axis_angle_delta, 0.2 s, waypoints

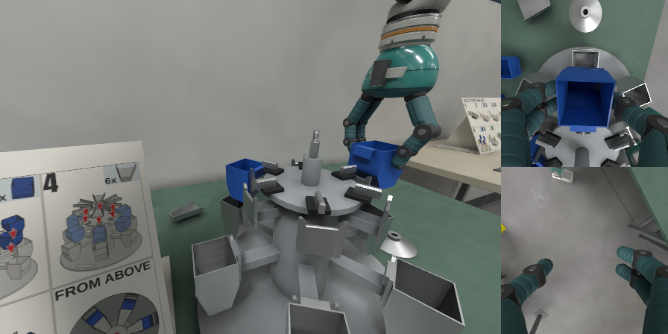R 298 -409 388, -1 0 -100, 97 26 -1, 76, tips 0 -47 145, 12 46 147, -12 46 146. L 542 8 238, 2 -1 -100, -65 -76 0, 51, tips 0 34 145, 12 -34 147, -12 -33 147. Base. Head 30 21. Camera 188 47 323, 81 47 -36, 50 -87 0

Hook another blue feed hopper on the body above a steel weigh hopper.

right position: 0.0 0.0 0.0; rotation: -0.11 0.04 0.99 0.2; gripper: 7.6; thumb: 0.0 0.0 0.0; index: 0.0 0.0 0.0; middle: 0.0 0.0 0.0
left position: 0.1 -0.1 -1.2; rotation: 0.40 -0.83 0.38 0.1; gripper: 3.6; thumb: 0.0 -1.7 -0.4; index: 0.0 1.5 -0.3; middle: 0.0 1.4 -0.2
base: 0.0 0.0 0.0
